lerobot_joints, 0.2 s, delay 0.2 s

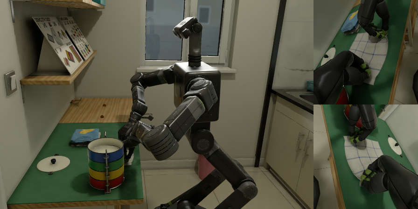R joints 69 45 -105 128 23 -54 61, 334 -67 17, 0 -1 -100, 73 68 0, 0, tips 15 39 123, 20 51 125, 4 46 125, -12 47 122, -28 49 109. L joints 68 48 -102 127 27 -50 53, 341 78 19, 0 0 -100, -70 71 0, 0, tips 15 -49 123, 22 -54 125, 5 -47 125, -12 -47 122, -28 -49 109. Torso joints 280. Base. Camera 371 1274 700, -13 -94 -31, -99 13 3
{"right_j1.pos": 68.9, "right_j2.pos": 44.7, "right_j3.pos": -105.2, "right_j4.pos": 127.9, "right_j5.pos": 23.3, "right_j6.pos": -54.5, "right_j7.pos": 60.7, "right_grip.pos": 0, "right_thumb_x.pos": 15.1, "right_thumb_y.pos": 39.4, "right_thumb_z.pos": 123.3, "right_index_x.pos": 20.1, "right_index_y.pos": 51.5, "right_index_z.pos": 124.7, "right_middle_x.pos": 4.4, "right_middle_y.pos": 45.7, "right_middle_z.pos": 124.7, "right_ring_x.pos": -12.4, "right_ring_y.pos": 46.6, "right_ring_z.pos": 122.0, "right_little_x.pos": -28.0, "right_little_y.pos": 49.5, "right_little_z.pos": 108.9, "left_j1.pos": 67.7, "left_j2.pos": 47.9, "left_j3.pos": -102.3, "left_j4.pos": 126.8, "left_j5.pos": 27.3, "left_j6.pos": -50.2, "left_j7.pos": 53.1, "left_grip.pos": 0, "left_thumb_x.pos": 15.2, "left_thumb_y.pos": -48.8, "left_thumb_z.pos": 123.0, "left_index_x.pos": 21.6, "left_index_y.pos": -54.5, "left_index_z.pos": 124.7, "left_middle_x.pos": 4.9, "left_middle_y.pos": -47.0, "left_middle_z.pos": 124.7, "left_ring_x.pos": -12.5, "left_ring_y.pos": -46.9, "left_ring_z.pos": 121.8, "left_little_x.pos": -27.7, "left_little_y.pos": -48.8, "left_little_z.pos": 109.3, "t1.pos": 279.6, "forward.pos": 0.0, "left.pos": 0.0, "turn_left.pos": 0.0}

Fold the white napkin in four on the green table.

{"right_j1.pos": 71.2, "right_j2.pos": 45.0, "right_j3.pos": -104.1, "right_j4.pos": 129.0, "right_j5.pos": 26.7, "right_j6.pos": -55.4, "right_j7.pos": 59.8, "right_grip.pos": 0, "right_thumb_x.pos": 18.2, "right_thumb_y.pos": 61.1, "right_thumb_z.pos": 113.9, "right_index_x.pos": 19.6, "right_index_y.pos": 39.3, "right_index_z.pos": 119.4, "right_middle_x.pos": 4.7, "right_middle_y.pos": 39.7, "right_middle_z.pos": 121.4, "right_ring_x.pos": -12.4, "right_ring_y.pos": 46.5, "right_ring_z.pos": 122.0, "right_little_x.pos": -27.9, "right_little_y.pos": 49.4, "right_little_z.pos": 108.9, "left_j1.pos": 69.8, "left_j2.pos": 48.2, "left_j3.pos": -101.5, "left_j4.pos": 127.9, "left_j5.pos": 30.4, "left_j6.pos": -51.1, "left_j7.pos": 52.1, "left_grip.pos": 0, "left_thumb_x.pos": 18.1, "left_thumb_y.pos": -69.6, "left_thumb_z.pos": 112.9, "left_index_x.pos": 20.3, "left_index_y.pos": -43.1, "left_index_z.pos": 119.8, "left_middle_x.pos": 4.9, "left_middle_y.pos": -44.0, "left_middle_z.pos": 121.7, "left_ring_x.pos": -12.5, "left_ring_y.pos": -50.9, "left_ring_z.pos": 121.8, "left_little_x.pos": -27.7, "left_little_y.pos": -52.8, "left_little_z.pos": 109.3, "t1.pos": 279.8, "forward.pos": -0.1, "left.pos": 0.0, "turn_left.pos": 0.0}
